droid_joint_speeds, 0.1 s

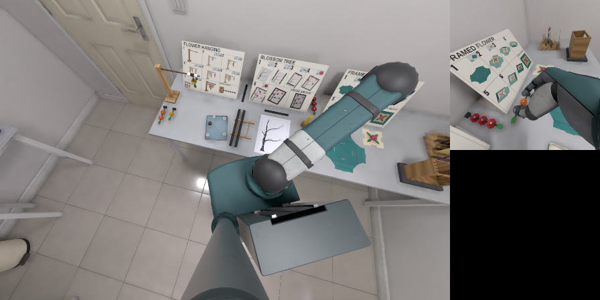R joints 67 55 104 -32 67, 348 -586 181, 71 -25 -66, -41 -90 -10, 16, tips 15 25 124, 15 69 125, 6 44 74. Torso joints 750. Base. Camera -6 160 915, 35 -8 -93, -22 -97 0

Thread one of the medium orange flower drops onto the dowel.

[0.28, 0.35, -0.85, 0.68, -0.45, 0.83, 0.000, 0.000, 0.000, 0.000, 0.000, 0.000, 0.000, 0.000, 0.000, 0.000, 0.000, 0.000, 0.00]
